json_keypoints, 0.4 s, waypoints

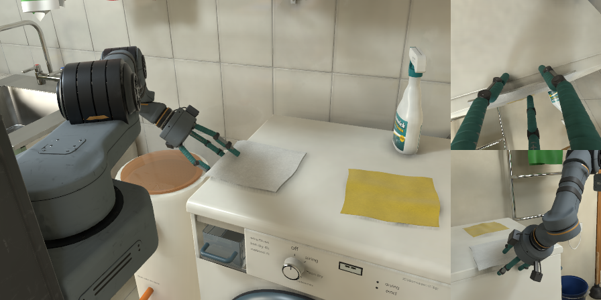R 665 86 852, 22 -76 -62, 85 46 -26, 78. Camera -243 -425 1443, 77 43 -47, 46 -88 -6
{"arm": {"points": [639.1, 177.2, 925.9, 623.4, 63.9, 864.7, 707.2, 108.7, 839.3]}}

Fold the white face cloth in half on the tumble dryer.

{"arm": {"points": [637.6, 179.0, 946.6, 639.8, 74.3, 881.2, 689.6, 100.8, 866.4]}}
